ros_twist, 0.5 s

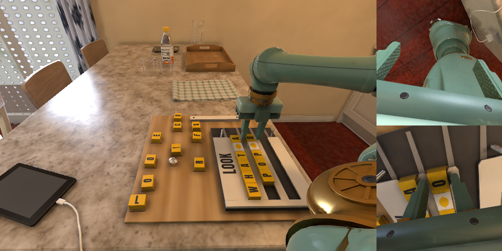R 327 -507 53, 0 0 -100, -70 -71 0, 34. L 320 189 315, 0 0 -100, 0 -100 0, 110. Base. Head -45 36. Camera 154 -62 407, 57 -57 -59, -71 -71 0

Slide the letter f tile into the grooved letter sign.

right_twist: {linear: {x: 0.132, y: 0.093, z: 0.043}, angular: {x: 0.00, y: 0.00, z: -0.06}}
right_gripper: {position: 0.034}
left_twist: {linear: {x: 0.000, y: 0.000, z: 0.000}, angular: {x: 0.00, y: 0.00, z: 0.00}}
left_gripper: {position: 0.110}
cmd_vel: {linear: {x: 0.000, y: 0.000}, angular: {z: 0.000}}
head: {pan: 0.00, tilt: 0.00}
